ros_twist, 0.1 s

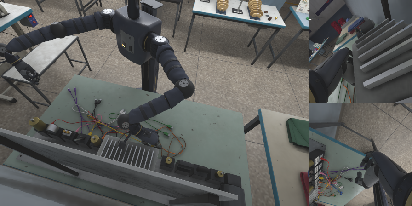R 656 -242 154, -24 91 -34, 9 -33 -94, 10, tips 18 29 107, 18 65 108, 6 43 74, -10 41 66, -22 40 59. L 476 546 97, -2 25 -97, 43 -87 -24, 0, tips 18 -36 105, 18 -58 108, 7 -45 63, -10 -42 57, -22 -41 51. Base. Camera 683 678 862, -46 -34 -82, -65 76 5

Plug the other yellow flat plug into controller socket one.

right_twist: {linear: {x: 0.000, y: 0.000, z: 0.000}, angular: {x: 0.00, y: 0.00, z: 0.00}}
right_gripper: {position: 0.011}
right_thumb: {thumb_x: 0.000, thumb_y: 0.000, thumb_z: 0.000}
right_index: {index_x: 0.000, index_y: 0.000, index_z: 0.000}
right_middle: {middle_x: 0.000, middle_y: 0.000, middle_z: 0.000}
right_ring: {ring_x: 0.000, ring_y: 0.000, ring_z: 0.000}
right_little: {little_x: 0.000, little_y: 0.000, little_z: 0.000}
left_twist: {linear: {x: -0.004, y: -0.003, z: -0.001}, angular: {x: 0.00, y: 0.00, z: 0.00}}
left_gripper: {position: 0.000}
left_thumb: {thumb_x: 0.000, thumb_y: 0.000, thumb_z: 0.000}
left_index: {index_x: 0.000, index_y: 0.000, index_z: 0.000}
left_middle: {middle_x: 0.000, middle_y: 0.000, middle_z: 0.000}
left_ring: {ring_x: 0.000, ring_y: 0.000, ring_z: 0.000}
left_little: {little_x: 0.000, little_y: 0.000, little_z: 0.000}
cmd_vel: {linear: {x: 0.000, y: 0.000}, angular: {z: 0.00}}
